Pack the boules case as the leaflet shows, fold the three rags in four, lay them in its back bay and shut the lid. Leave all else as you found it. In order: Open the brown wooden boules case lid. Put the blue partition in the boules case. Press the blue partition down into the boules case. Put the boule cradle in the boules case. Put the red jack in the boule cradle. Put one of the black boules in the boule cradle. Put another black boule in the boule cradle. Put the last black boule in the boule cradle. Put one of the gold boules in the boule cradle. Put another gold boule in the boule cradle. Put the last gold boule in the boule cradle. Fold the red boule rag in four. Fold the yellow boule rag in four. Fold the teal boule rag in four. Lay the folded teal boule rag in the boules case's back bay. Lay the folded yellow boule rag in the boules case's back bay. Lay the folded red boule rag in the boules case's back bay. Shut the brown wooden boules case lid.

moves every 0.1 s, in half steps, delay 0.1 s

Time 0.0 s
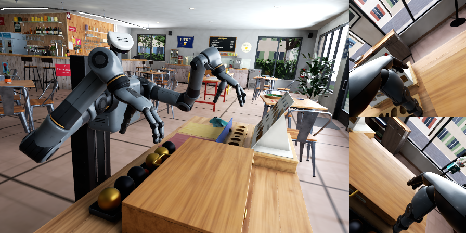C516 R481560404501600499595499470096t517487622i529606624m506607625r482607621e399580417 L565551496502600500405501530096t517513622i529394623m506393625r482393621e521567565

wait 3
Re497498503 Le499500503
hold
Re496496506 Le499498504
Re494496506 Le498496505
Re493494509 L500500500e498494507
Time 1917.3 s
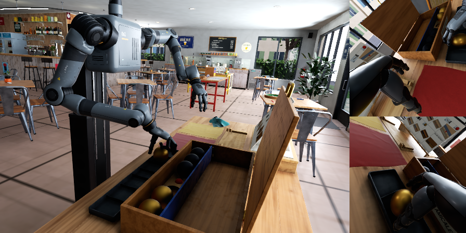C516 R493616497501600499599499514092t517493623i529601624m506601625r487540566e383550484 L538574565501600499454502589090t517506624i528400625m506400625r487460566e491474650

R501510497e500502500
hold
R500500500
hold
Rt500503500i500496500m500498500
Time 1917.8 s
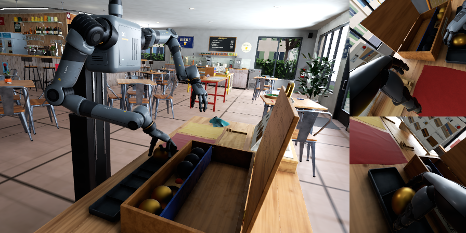C516 R493617496501600499599499514092t517493623i529601624m506601625r487540566e383550484 L538574564501600499454502589090t517506624i528400625m506400625r487460566e491474650

Rt500506500i499494500m500495500
Ri499494500
Rt499505500i499494500m500495500
Rt499505500i499494500m500495500
Rt500505500i499494500m500495500
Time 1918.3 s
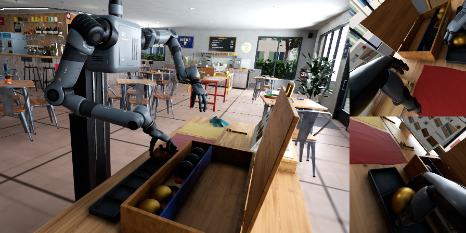C516 R493617496501600499599499514076t517500624i528591625m506594625r487540566e383550484 L538574564501600499454502589090t517506624i528400625m506400625r487460566e491474650

Rt500505500i499494500m500495500
Rt501500500i500499500m500495500
Rm500495500
Rm500495500
Rm500495500
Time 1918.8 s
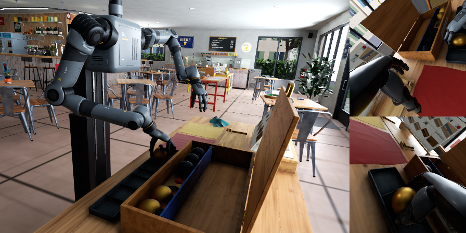C516 R493617496501600499599499514071t517501624i527589624m506588625r487540566e383550484 L538574564501600499454502589090t517506624i528400625m506400625r487460566e491474650

Rt500515500i499492500m500495499r500500499
Rt500530498i499485500m500488498r500500497
R500498500t502542494i498480499m500482496
R500490500r500500497
R500480500t504541493i498479498m500480496r500500497
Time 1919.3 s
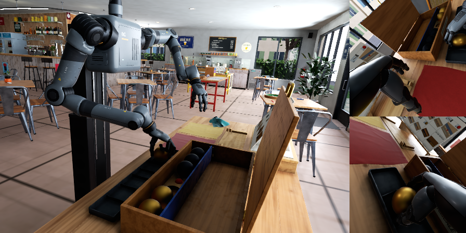C516 R493617496501600499599499514066t516504624i527588625m506587625r487540563e383550484 L538574564501600499454502589090t517506624i528400625m506400625r487460566e491474650

R501466502i498478498r500500497
R499456504r500500497e492494537
R499444504e496486608
R498456501r500501497e505480626
R500476500e508486576
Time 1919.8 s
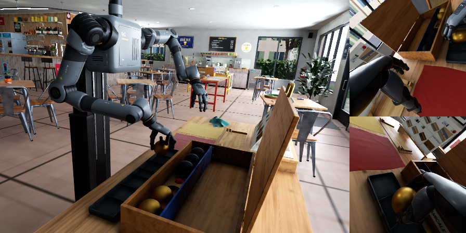C516 R493607497501600499599499514066t516505624i527588625m506587625r487540559e382547501 L538574564501600499454502589090t517506624i528400625m506400625r487460566e491474650

Re504496524
R501496497r500501499
hold
R497500499t504534496i498481499m500483497
R499500503t501515500i499492500m500493499
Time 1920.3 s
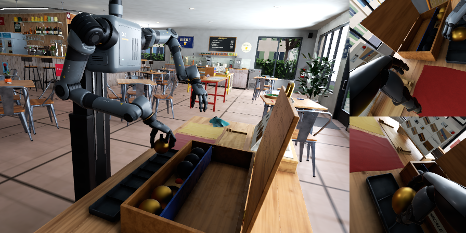C516 R493607496501600499599499514066t516505624i527588625m506587625r487542557e382547504 L538574564501600499454501589090t517506624i528400625m506400625r487460566e491474650

Rt500499500i500501500m500501500r500499500
Ri500501500
Rt500499500i500502500m500502500
Rt500496500i500505500m500505500r500500503
Rt500495500i501506500m500507500r500499505
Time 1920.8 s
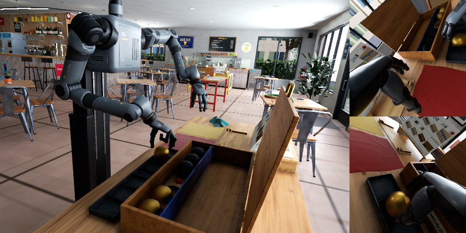C516 R493607497502600499599499514072t516502624i528591625m506589625r487541558e383547504 L538574564501600499454502589090t517506624i528400625m506400625r487460566e491474650

Rr500499506
Rm500503500r500499506
Rr500500505
hold
hold
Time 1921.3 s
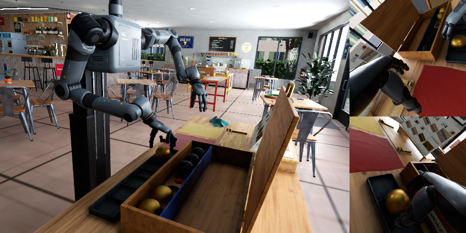C516 R493607497501600499599499514080t516498624i528595625m506595625r487540566e382547504 L538574564501600499454502589090t517506624i528400625m506400625r487460566e491474650

R500500500500496500500i500501500m500501500
R503500501500492500500t501498500i500502500m500503500e499508468
R503500501500486500500i500502500e499512443
R503500501500482500500t500497500i500503500m500503500e501514427
R505500502502480499500t500498500e506514421
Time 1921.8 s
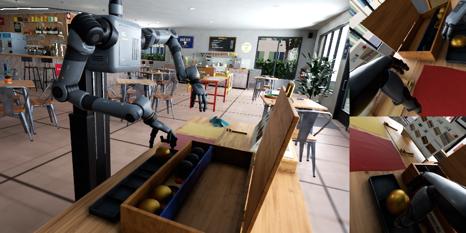C516 R493607497502600499597499523085t517496624i528598625m506598625r487540566e383549494 L538574564501600499454502589090t517506624i528400625m506400625r487460566e491474650

R505500502502480499500t500497500i500503500m500503500e510512422
R503500503500480500500
R504500505500480500500t500498500i500502500m500503500
R502504506502478499500
R501510504502480499500i500501500
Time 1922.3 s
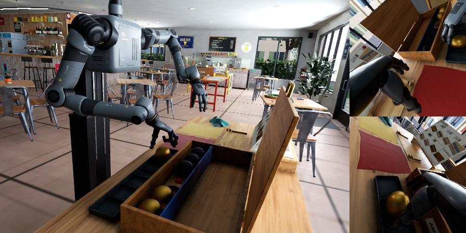C516 R494607498502600499591498541093t517492623i529601625m506602625r487540567e386551479 L538574564501600499454502589090t517506624i528400625m506400625r487460566e491474650

R502524499500482500500
R501536497500486500500
R499538498500490500500e515502477
R498532501500492500500
R500524500500494500500
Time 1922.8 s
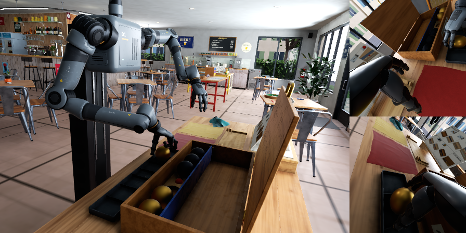C516 R494615498502600500585498552093t517492623i529602625m506602625r487540567e389552473 L538574564501600499454502589090t517506624i528400625m506400625r487460566e491474650

R500518500500494500500
hold
hold
R498500501
hold
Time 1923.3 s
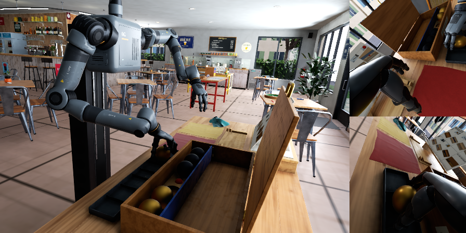C516 R494618498502600500584498554093t517492623i529602625m506602625r487540567e390552472 L538574564501600499454502589090t517506624i528400625m506400625r487460566e491474650

hold
hold
Rt500506500i500495500m500495500
hold
Rt500505500i500496500m500495500
Rt500504500i500496500m500495500
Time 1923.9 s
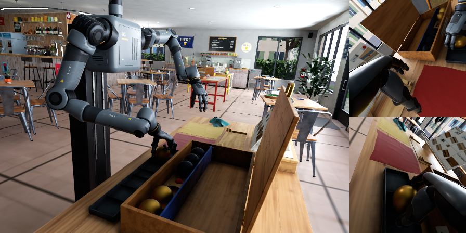C516 R494618498502600500584498554082t517498624i528597625m506597625r487540567e390552472 L538574564501600499454502589090t517506624i528400625m506400625r487460566e491474650

Rt500505500i500496500m500495500
Rt500505500i500496500m500495500
Rt500505500i500496500m500495500
Rt500505500i500496500m500495500
Rt499500500i500496500m500495500
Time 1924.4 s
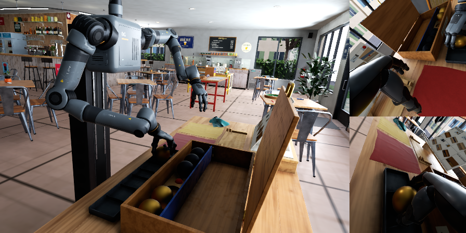C516 R494618498502600500584498554070t517504624i528591625m506590625r487540567e390552472 L538574564501600499454502589090t517506624i528400625m506400625r487460566e491474650

Rt500507500i500498500m500497499
Rt501523499i499491501m500491499r500501498
R500500500t503537495i499484500m500484498r500500497
Rt503539493i499481499m500482497r500500497
Rt503540493i498479499m500480497r500500497
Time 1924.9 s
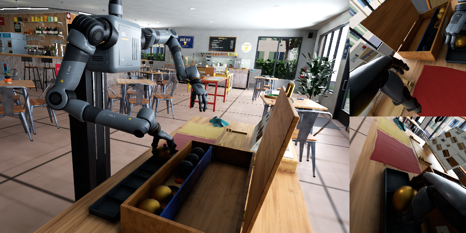C516 R494618498502600500584499554066t516507624i527590625m506589624r487540564e390552472 L538574564501600499454502589090t517506624i528400625m506400625r487460566e491474650

Rm500480496r500500497
Rr500500497
Rt504540492r500500497
hold
R502498499r500501497
R503490501
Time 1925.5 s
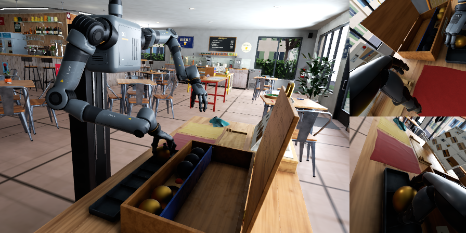C516 R494618498502600500584499554066t516507624i527589625m506588624r487540559e390552472 L538574564501600499454502589090t517506624i528400625m506400625r487460566e491474650

R503480501
R503468501t505539492r500501499
R500456500
R497442499
R500434500
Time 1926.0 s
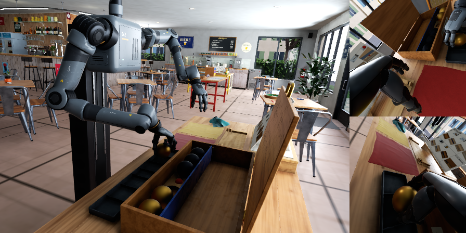C516 R495611498502600500584499554066t517507624i527590625m506588624r487542557e389552472 L538574564501600499454502589090t517506624i528400625m506400625r487460566e491474650

R500430500
R501426497
R505432483
R509444465498500501500
R512462445496500501500
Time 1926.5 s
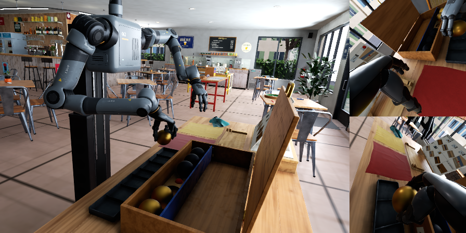C516 R495594496502600499584499554066t517507624i527590625m506588624r487542557e390552470 L538574564501600499454502589090t517506624i528400625m506400625r487460566e491474650

R512476434494500500500e514496463
R512482428494500500500
R511480426494500500500
R512480428493500498500
R512484428494500500500
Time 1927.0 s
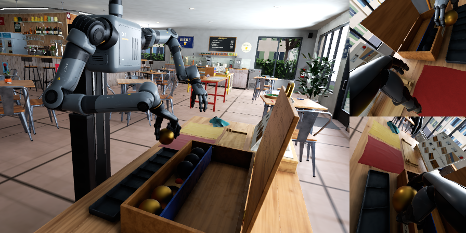C516 R498588477502600494584502554066t517507624i527590625m506588624r487542557e393550461 L538574564501600499454502589090t517506624i528400625m506400625r487460566e491474650

R513484425494500500500
R514486422494500500500
R511494426493500498500
R512502428491500499500
R513506429
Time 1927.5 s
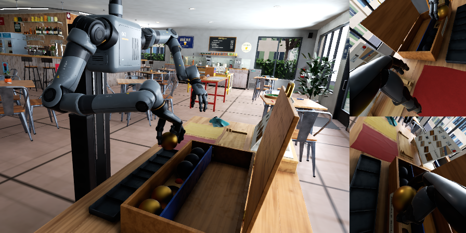C516 R502587457502599488584505555066t517507624i527590625m506588624r487542557e397549453 L538574564501600499454502589090t517506624i528400625m506400625r487460566e491474650

R516506426494500500500
R518504426492500501500
R518502426491500499500
R513506431493500498500
R511512441494500500500
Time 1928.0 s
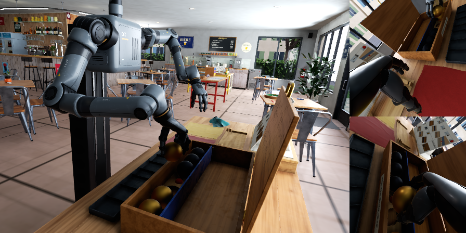C516 R507589437502598482584508554066t517507624i527590625m506588624r487542557e403547447 L538574564501600499454502589090t517506624i528400625m506400625r487460566e491474650

R506526457
R502540476497500499500
R495550493
R495550504
R497546503
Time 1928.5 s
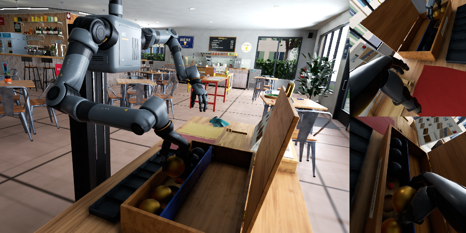C516 R507600429502598480583509554066t517507624i527590625m506588624r487542557e405548447 L538574564501600499454502589090t517506624i528400625m506400625r487460566e491474650

R498540501
R498536501t502539493m500480497r500501500
R498532501
R497526499
R497518499
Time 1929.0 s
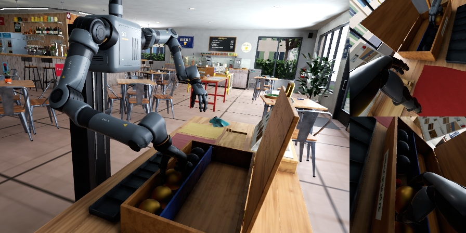C516 R507612428502598480584509554066t517507624i527590625m506588625r486543557e407549449 L538574564501600499454502589090t517506624i528400625m506400625r487460566e491474650

R500512500
R501506502
R501502502
hold
hold
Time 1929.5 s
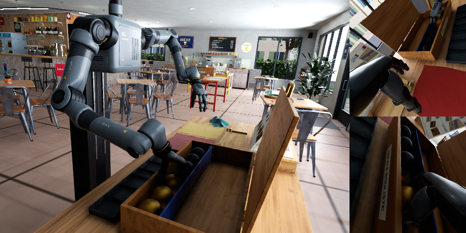C516 R507615428502598480584509554066t516507624i527590625m506588625r486543557e408549450 L538574564501600499454502589090t517506624i528400625m506400625r487460566e491474650

R498494501
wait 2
R498498501t501520499i499490500m500490499
Rt500501500i500499500m500499500
Rt500499500i500501500m500501500
Rt500499500i500502500m500502500
Rt500499500i500502500m500502500
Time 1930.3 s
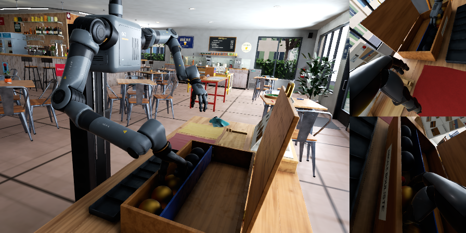C516 R507615428503598480584509554070t516504624i528592625m506590625r486543557e408549450 L538574564501600499454502589090t517506624i528400625m506400625r487460566e491474650

Rt500498500i500502500m500502500
Rt500490499i501508500m500507500r500499504
Rm500506500r500498506
Rt500492499i500503500m500503500r500498507
Ri500498500m500499500r500499505
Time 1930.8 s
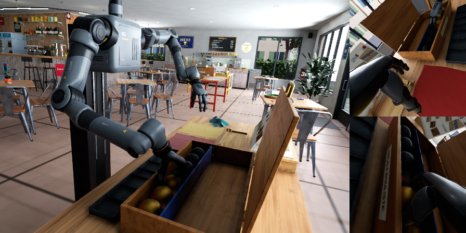C516 R507615428502598480584509554085t518498623i528600625m506597625r487541561e408549450 L538574564501600499454502589090t517506624i528400625m506400625r487460566e491474650

Ri500497500r500499504
Rt498498500i500497500
Rt498499500i500497500
R502500499500500500500
Rt497500500
R499494498
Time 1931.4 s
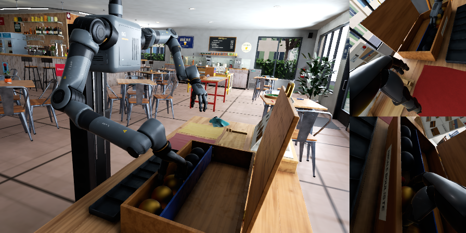C516 R507615428502598480584509554083t518496624i528595625m506596625r487540566e408549450 L538574564501600499454502589090t517506624i528400625m506400625r487460566e491474650

R499482498t497501500
R499468498
R500454500
R501438502t499501500e493494492
R501424502t501501500
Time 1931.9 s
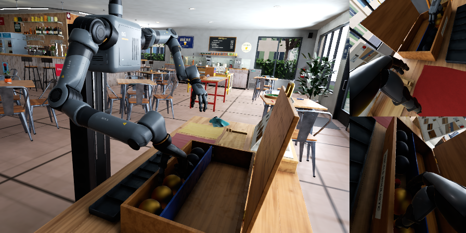C516 R507605428503598479584509554081t515497624i528595625m506596625r487540566e406548448 L538574564501600499454502589090t517506624i528400625m506400625r487460566e491474650

R503418508503502501500t501500500i500501500
R505424513506508500500t501508501i500497500m500496500r500500499
R509434524511514500500t501501500i500499500m500498500r500500501
R509442537516520498500t501503500i500497500m500496500r500500501
R511450541516522498500t500501500i500497500m500495500
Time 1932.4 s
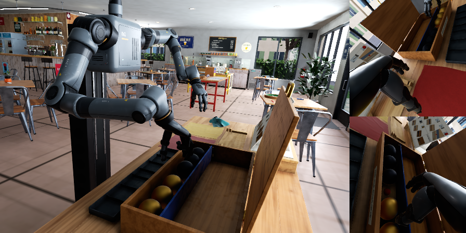C516 R509586434502599487589505546075t517501624i528593625m506593625r487540567e405547446 L538574564501600499454502589090t517506624i528400625m506400625r487460566e491474650

R511456541516520498500t500503500
R512462534513518500500i500497500m500495500
R510468526511514500500t500502500i500497500
R506476517508510499500t500502500i500497500m500497500
R505484513506508500500t500502500i500497500
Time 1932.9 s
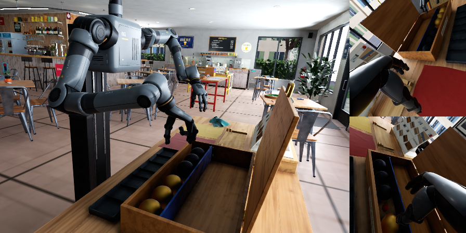C516 R511576442501600497595500532066t517504624i527588625m506586625r487540567e406548449 L538574564501600499454502589090t517506624i528400625m506400625r487460566e491474650

R501490508504504501500t500502500i500497500
R501496504502502499500t500502500
Rt500503500
Rm500497500r500500499
Rt500511500i500495500m500493499r500500497
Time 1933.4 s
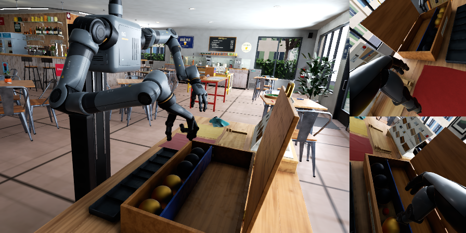C516 R511575443501600499595499530061t517508624i527585625m506585625r487540567e406549449 L538574564501600499454502589090t517506624i528400625m506400625r487460566e491474650

Rt500500499i500500499m500500499r500501500 B500500502
Rt500498500i500501500m500503500r500500501 B500500508
Rt500496500 B500500518
Ri500501500 B500500528
L499500503 B500500537
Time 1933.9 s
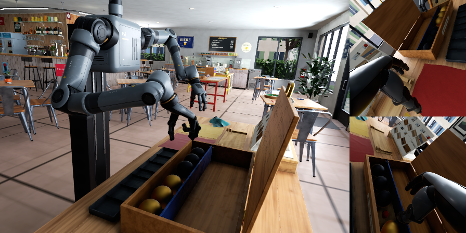C516 R516575447501600499594499534060t517509624i527585625m506585625r487540567e410549449 L537574569501600499450501587090t517506624i528400625m506400625r487460566e487474653

R501498504 B500500545
L499500503 B500500552
L499500503500498500500 B500500558
B500500564
R501500502500498500500 B501500570
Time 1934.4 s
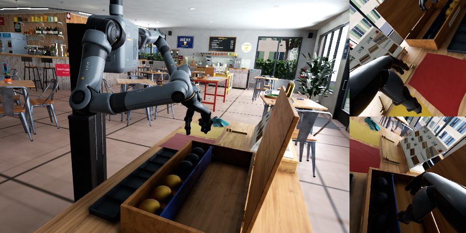C516 R532575469501600500585499552060t517509624i527585625m506585625r487540567e429549450 L528574593501600499433501574090t517506624i528400625m506400625r487460566e462474665

B501500575
B501500578
B501500581
B501500584
B500500584
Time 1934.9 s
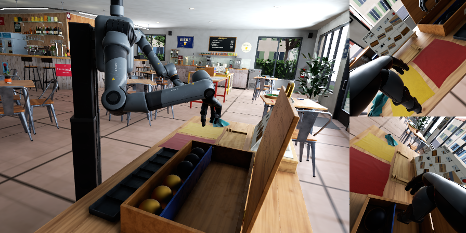C516 R549575506501600500566499575060t517509624i527585625m506585625r487540567e455549457 L509574623501600500414501552090t517506624i528400625m506400625r487460566e425474673

B500500583
B501500582
B501500580
L500500500 B501500576
B501499571
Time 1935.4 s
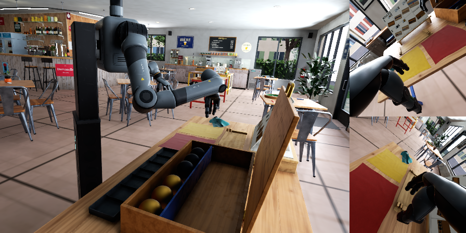C516 R553575546501600500541499591060t517509624i527585625m506585625r487540567e479549472 L481574647502600500403502524090t517506624i528400625m506400625r487460566e386474669

B501499565
R499500498 B501499560
B501499553
L502500499 B500499544
R501500497 B500499536
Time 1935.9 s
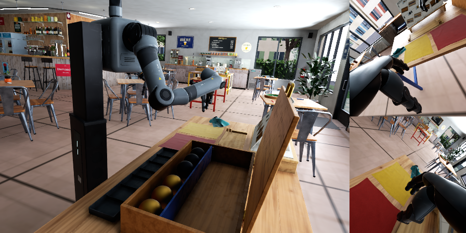C516 R549575575501600501521499598060t517509624i527585625m506585625r487540567e492549487 L457574658502600500400502503090t517506624i528400625m506400625r487460566e360474660

B501499527
B501499518
L504500499 B500499509
R501500497500502500500 L504500499500502500500
hold
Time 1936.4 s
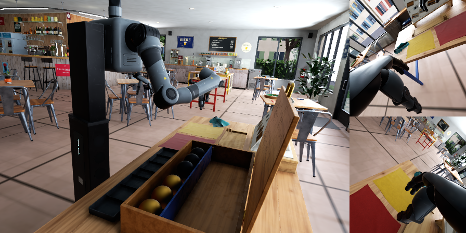C516 R547575583501600501515499599060t517509624i527585625m506585625r487540567e495549491 L450574660502600500400502498090t517506624i528400625m506400625r487460566e353474656

hold
hold
hold
B500500501
B500500509
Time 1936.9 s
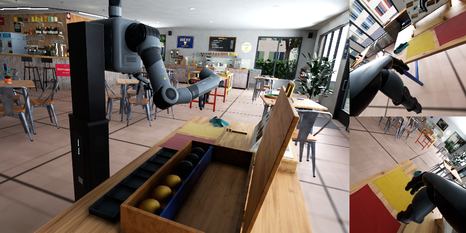C516 R547575582501600501516499599060t517509624i527585625m506585625r487540567e495549491 L450574660502600501400502498090t517506624i528400625m506400625r487460566e353474657

B500500522
L498500501 B500500537
R497498503 B500500550
L494500502 B500500560
B500500568
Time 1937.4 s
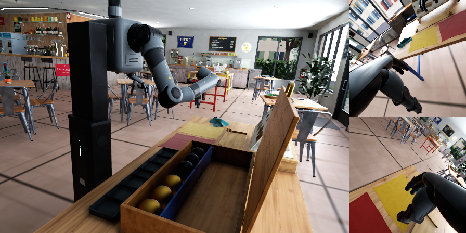C516 R540575600501600501502499600060t517509624i527585625m506585625r487540567e501549503 L433574664501600501401501484090t517506624i528400625m506400625r487460566e338474646

R498500501 B501500574
R500500500 B501500575
B501500574
B500500571
B501500566
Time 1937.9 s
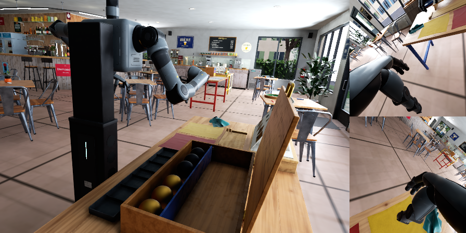C516 R519575632501600501474499597060t517509624i527585625m506585625r487540567e508549527 L399574663501600501409502458090t517506624i528400625m506400625r487460566e312473621

B501500556
B501500545
B501500532
R504500499 L504500501 B501500518
B502500505
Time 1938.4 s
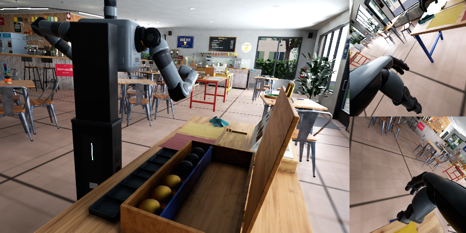C516 R504575646501600501460499592060t517509624i527585625m506585625r487540567e510549541 L381574660501600501417502445090t517506624i528400625m506400625r487460566e301474604

R503500497 B507500499
B515500499
B524500502
R501504508 B532500506
B540500507
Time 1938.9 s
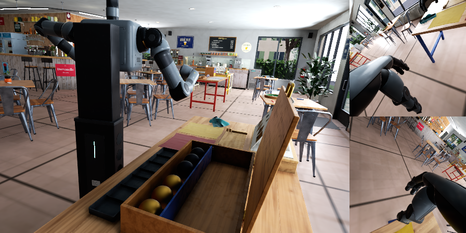C516 R508575654501600502461499592060t517509624i527585625m506585625r487540567e511549549 L385574669501600502416502446090t517506624i528400625m506400625r487460566e304474615

B547501507
B553501507
B559501506
B563501504
B567501504
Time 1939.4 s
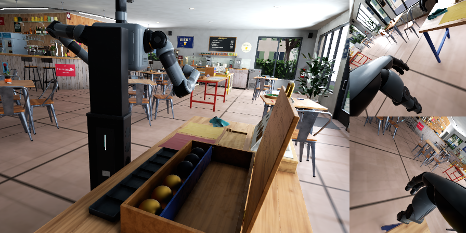C516 R512575684501600501460499592060t517509624i527585625m506585625r487540567e517549579 L389574697501600502417502445090t517506624i528400625m506400625r487460566e309474643

B570501504
L501500502 B571501503
B572502503
B572501502
B570501500
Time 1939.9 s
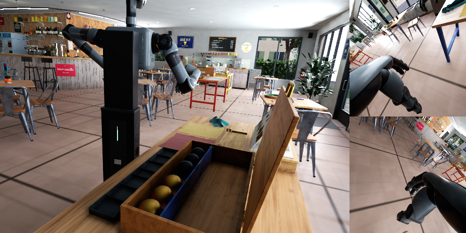C516 R518575722501600501459499591060t517509624i527585625m506585625r487540567e524549617 L395574735501600501417502444090t517506624i528400625m506400625r487460566e315474679

B567501498
B563501499
B560501499
B554501499
B547501499
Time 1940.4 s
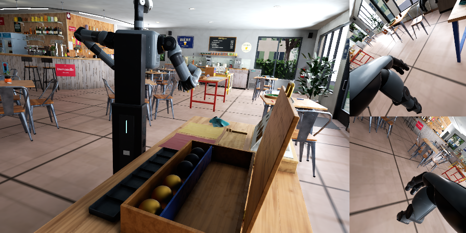C516 R523575756501600501459499591060t517509624i527585625m506585625r487540567e530549650 L400574768501600501417501444090t517506624i528400625m506400625r487460566e321474711

B541501498
B533501498
B525501498
B516501498
B508501498
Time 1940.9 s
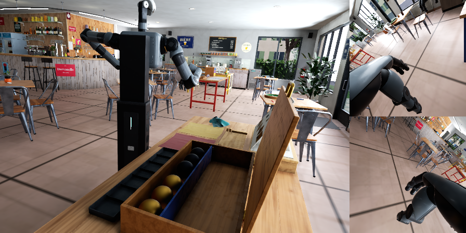C516 R526575772501600501459499591060t517509624i527585625m506585625r487540567e532549666 L403574784501600501417501444090t517506624i528400625m506400625r487460566e324474728

B502501497
B500501495
B500501489
B500501482
B500501474
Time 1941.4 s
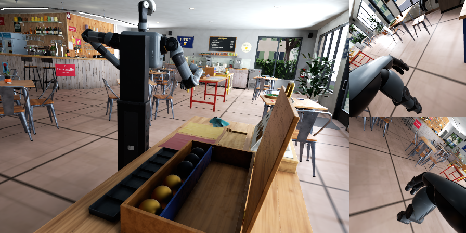C516 R530575769501600501462499593060t517509624i527585625m506585625r487540567e533549663 L407574785501600501415502447090t517506624i528400625m506400625r487460566e326474732

R502502499 L503500501 B500501468
B500501462
B500501457
R502498499 L502500499 B500500452
R502500499 B500500447
